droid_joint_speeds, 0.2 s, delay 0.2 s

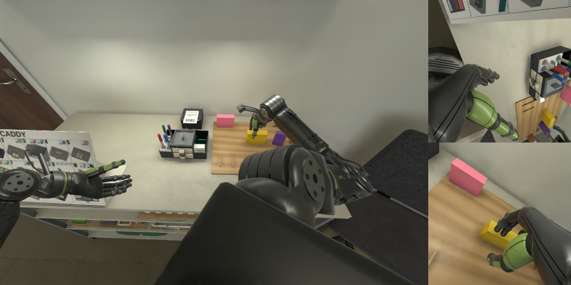R joints -48 38 66 120 41 -84 44, 186 -613 129, 1 7 -100, 41 -91 -6, 41, tips 15 19 125, 24 75 126, 6 75 126, -10 40 66, -22 40 59. L joints 63 10 -65 74 92 -72 110, 464 -144 183, -43 -88 -20, -28 -8 96, 96, tips 15 12 123, 21 -106 124, 4 -106 125, -13 -107 122, -28 -104 102. Torso joints 453. Base. Head -58 47. Camera 63 -70 621, 36 -58 -73, -85 -53 0

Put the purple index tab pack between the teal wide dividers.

[-0.07, -0.12, 0.36, -0.51, 0.07, 0.30, -0.51, 0.57, 0.000, 0.000, 0.000, 0.000, 0.000, 0.000, 0.000, 0.000, 0.000, 0.000, 0.000, 0.000, 0.000, 0.000, 0.000, -0.01, 0.00, 0.00, 0.00, 0.00, 0.01, -0.01, 0.00, 0.000, 0.000, 0.000, 0.000, 0.000, 0.000, 0.000, 0.000, 0.000, 0.000, 0.000, 0.000, 0.000, 0.000, 0.000, 0.005, 0.000, 0.000, 0.00, 0.00, 0.00]
